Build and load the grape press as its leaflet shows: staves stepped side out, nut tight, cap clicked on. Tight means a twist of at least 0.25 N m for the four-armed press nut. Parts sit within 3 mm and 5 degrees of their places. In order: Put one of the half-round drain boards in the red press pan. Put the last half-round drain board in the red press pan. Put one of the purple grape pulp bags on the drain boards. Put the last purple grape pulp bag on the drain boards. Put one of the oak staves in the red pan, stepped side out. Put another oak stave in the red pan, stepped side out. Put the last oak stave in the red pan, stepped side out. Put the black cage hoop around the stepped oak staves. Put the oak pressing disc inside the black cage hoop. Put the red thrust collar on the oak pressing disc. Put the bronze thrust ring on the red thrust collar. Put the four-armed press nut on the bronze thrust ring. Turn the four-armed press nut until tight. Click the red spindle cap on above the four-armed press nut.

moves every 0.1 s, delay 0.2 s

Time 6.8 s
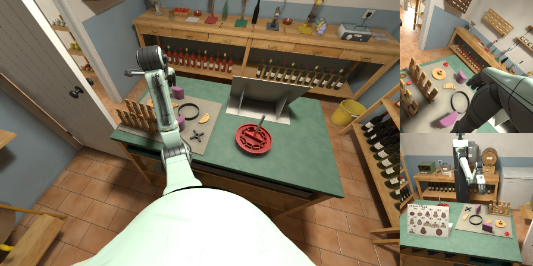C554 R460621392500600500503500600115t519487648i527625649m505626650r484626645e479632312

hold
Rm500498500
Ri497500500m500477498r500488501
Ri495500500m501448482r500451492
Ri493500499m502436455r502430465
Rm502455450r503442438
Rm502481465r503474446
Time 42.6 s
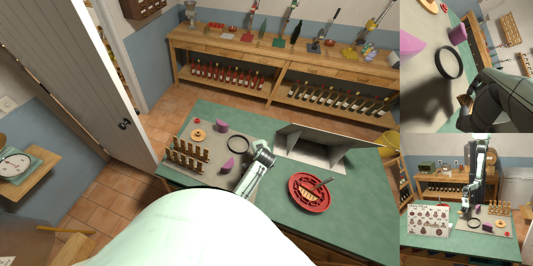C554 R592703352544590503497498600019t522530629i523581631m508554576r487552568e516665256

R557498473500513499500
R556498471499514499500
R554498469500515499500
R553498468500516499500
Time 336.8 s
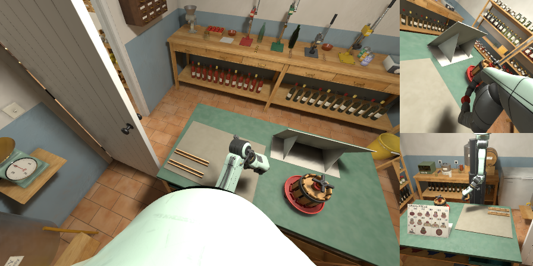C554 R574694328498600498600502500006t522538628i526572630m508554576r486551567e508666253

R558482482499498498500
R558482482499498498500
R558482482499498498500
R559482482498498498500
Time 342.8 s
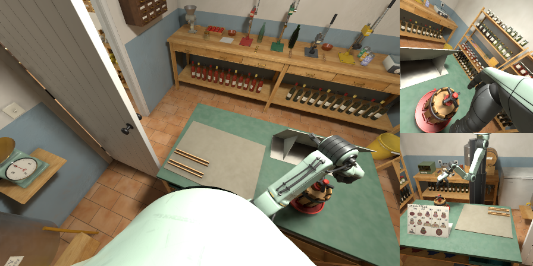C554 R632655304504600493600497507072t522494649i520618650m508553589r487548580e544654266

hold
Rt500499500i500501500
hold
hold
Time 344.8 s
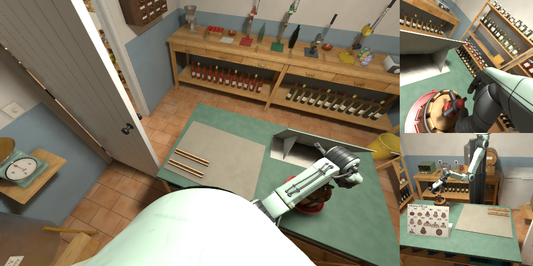C554 R647675305500600491600500507024t522526629i522587631m508553589r486548580e549652265

Rt500502500i500497500
Ri500499500
Rt501506499i501495499m500500498r500501498
Rt501501500i500500501m500500501r500501500
Ri500501500m500500501r500500501
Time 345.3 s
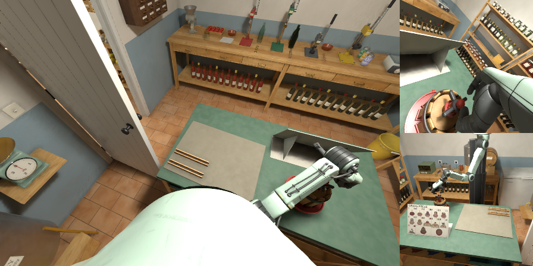C554 R647675305501600491600500507021t522528629i523583630m508553589r486548580e548652265

hold
R500501500i500501500
R499506499
R499512499
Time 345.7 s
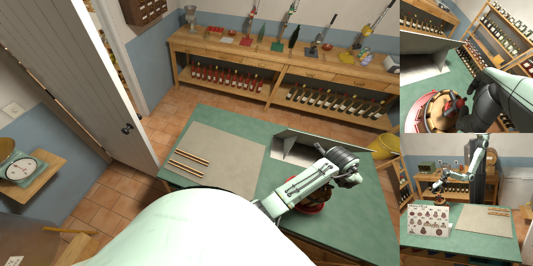C554 R647675305501600491600500507019t523529628i523582630m508553590r487549580e548652265

R499515499
R499513500
R499508500
hold
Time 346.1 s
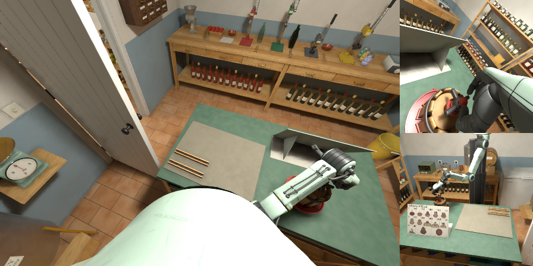C554 R647679305501600491600500507020t523529629i523583630m508553590r487548580e547653264

R500500500
hold
Rt500502500i500498500
Rt499505500i500495500
hold
Rt500503500i501495500
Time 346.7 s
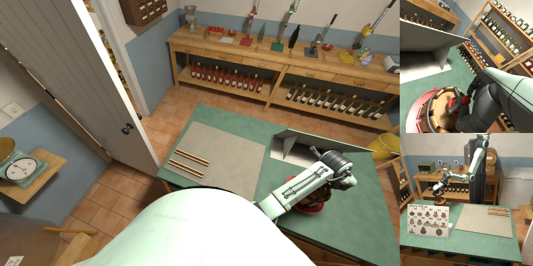C554 R647681305501600491600500507019t523530629i523582630m508553590r487548580e546653264

Rt500502500i500495500
Ri500495500
Rt500502500i500495500
Rt500503500i500499500
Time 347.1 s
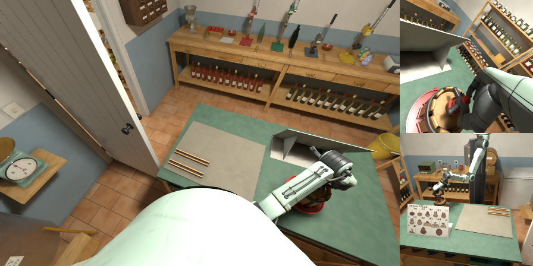C554 R647681305501600491600500507011t522534629i523576631m508553590r487548580e546653264

Rt500499500
Rt501504498i501494497m500500498r500500498
Rt501510495i502489494m500499496r500500496
Rt502514494i503486493
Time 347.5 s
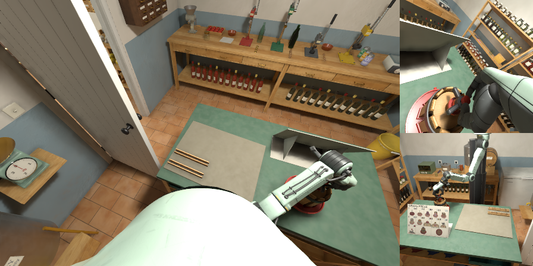C554 R647681305501600491600500507009t522536629i524574631m508553590r487548580e546653264

Rm500500496r500500496
R499499500t501513495i502486493m500500496r500500497
R499495500i502486493m500500496r500500497
R499491499m500500496r500501497
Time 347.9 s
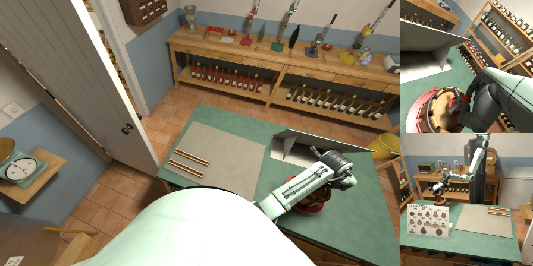C554 R647681305501600491600500507006t522538627i525573630m508552585r487548576e546653264

R499489499m500500496r500501497
R499491499499500501500
R499495500t502512495m500501497r500501497
R500498500500500500500
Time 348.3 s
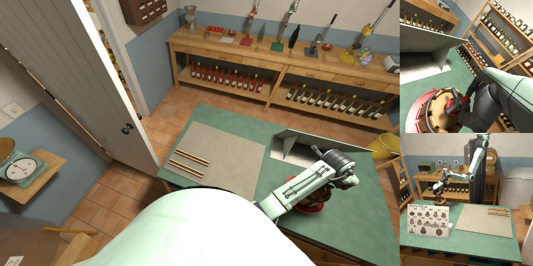C554 R647678305501600491600500507006t522538628i524573630m508552580r487549572e547653264

hold
Rm500501498r500501498
R500500500
R501501501501500499500
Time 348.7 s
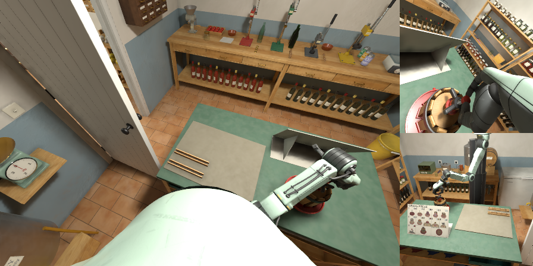C554 R647677305500600491600501507006t522538628i524573630m508553577r486551568e547652264

R502502501502500498500
R501504501
R500506501501500499500
R500508500
R500508500
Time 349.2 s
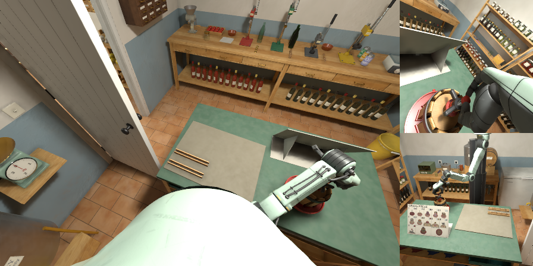C554 R647678305502600493600499507006t522538628i524573630m508554575r486551567e547653264

R500508500
R500508500
R500508500
R499510500
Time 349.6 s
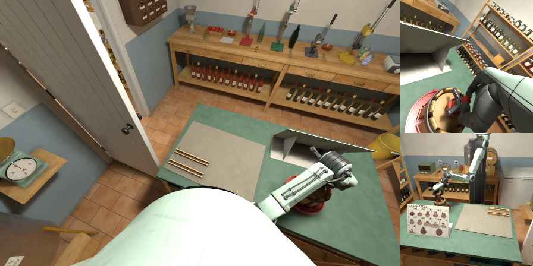C554 R647681305502600493600498507006t522538628i524573630m508554575r486551567e546654263

hold
R500508500500500501500
hold
hold
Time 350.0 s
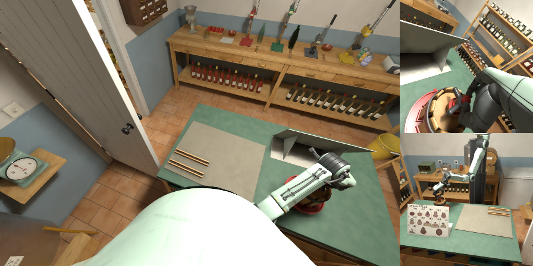C554 R648682306503600494600497507006t522538627i524572630m508554575r486551567e546654263

R500505501
R500501501
R500499501
R500496500
hold
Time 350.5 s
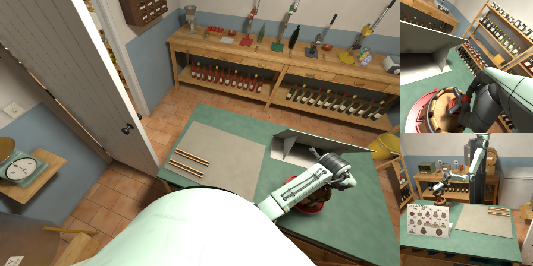C554 R648682305503600494600498507007t522538627i524572630m508554575r486551567e546654263

hold
R500499500t501510496i502489494
R500501500t501503499i501496498
Rt500499500i500501500
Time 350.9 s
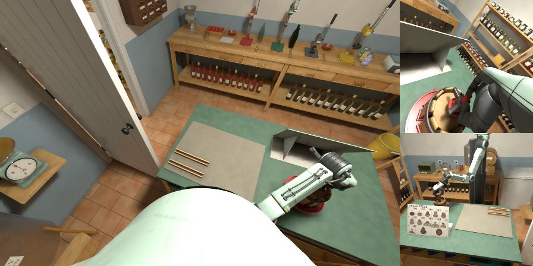C554 R647681305502600493600498507007t522538628i524572631m508554575r486551567e545654263

hold
Rt500499500
R500499500t500499500i500501500
R500492500t500497500i500503500
R500484500t500492501i499509499m500499504r500499504
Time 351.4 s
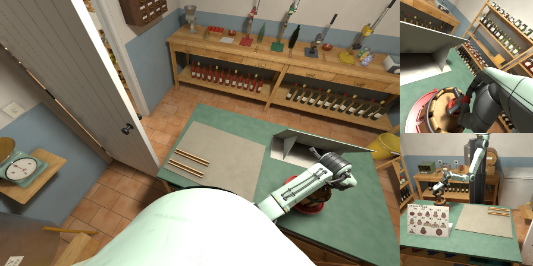C554 R647681305502600494600498507009t522536628i524574631m508554575r486551567e545654263

R499478500t500490502i498511499m500499507r500497507
R496475500t499490502i498511500m500500507r500498509
R487472500t498491506i498510504m500500507r500499507
R479470499t497490511i498507508m500500507r500500505
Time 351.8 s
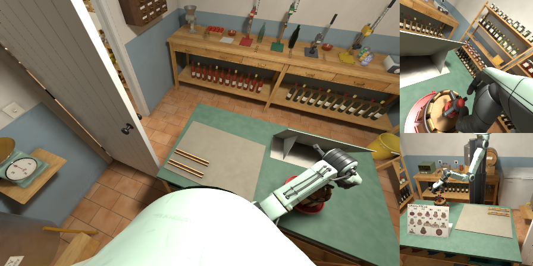C554 R647674305503600494600498507023t522527630i523584630m508553581r487549573e547653264

R474471498t498490515i498510514
R473473498t500492512i499509515m500500503r500500502
R478479498t502490507i500507509
R486486499t502491503i500510504
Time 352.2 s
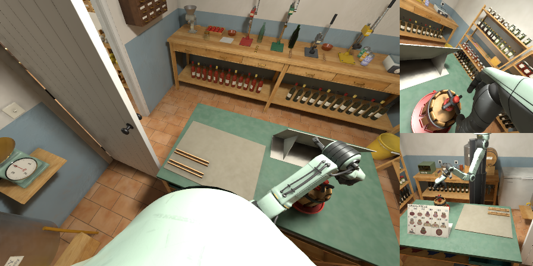C554 R638661305503600494600497507043t519514644i520597643m508553588r487548579e546653265

R494493500t503488501i500511501
R499498500t502488500i500512500
Rt500489500i500511500
Rt497489499i500508500
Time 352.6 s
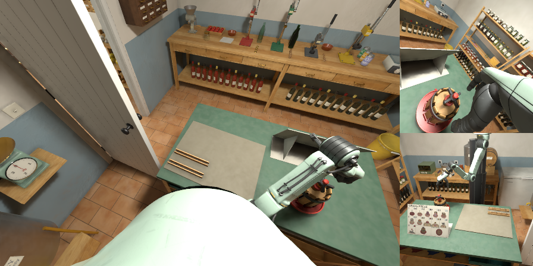C554 R633655304503600494600498507062t522501649i520611650m508553589r487549580e545653266

Rt497492499i500508499
hold
Ri500503499
hold
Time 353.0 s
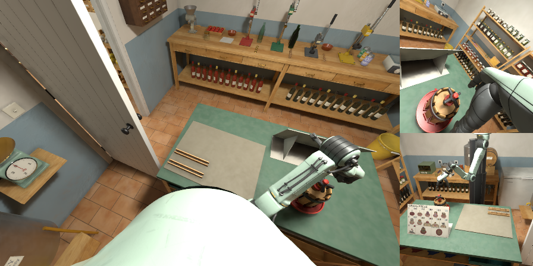C554 R633656304502600494600498507082t520487648i520623649m508553589r487549580e545653266

hold
hold
hold
hold
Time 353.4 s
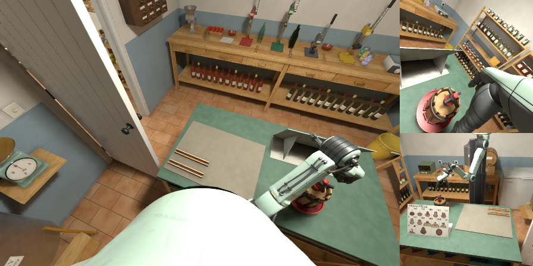C554 R633656304502600494600498507083t520487648i520624649m508553589r486549580e545653266

hold
hold
hold
hold
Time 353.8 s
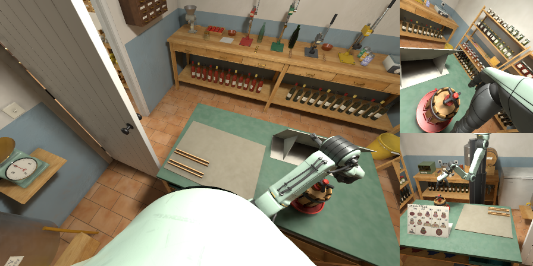C554 R633656304502600494600498507083t520487648i520624649m508553589r487549580e545653266

done
